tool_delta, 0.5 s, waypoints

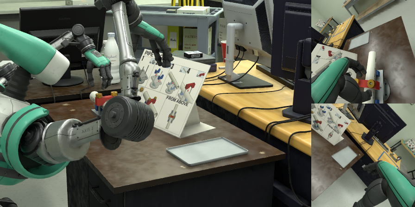R -27 315 1403, 0 100 0, 77 0 64, 96, tips 15 -12 123, 21 106 124, 4 106 125, -13 107 122, -28 104 102. L -221 519 1961, 0 100 0, -84 0 54, 42, tips 15 -18 124, 24 -75 125, 7 -75 125, -10 -40 66, -21 -39 60. Base. Camera 700, 0 29 96, 100 0 0

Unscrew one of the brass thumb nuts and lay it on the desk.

R500500500 L502499537500500500501t500501500i500500500m500500500r500500500l500500500 B500500500
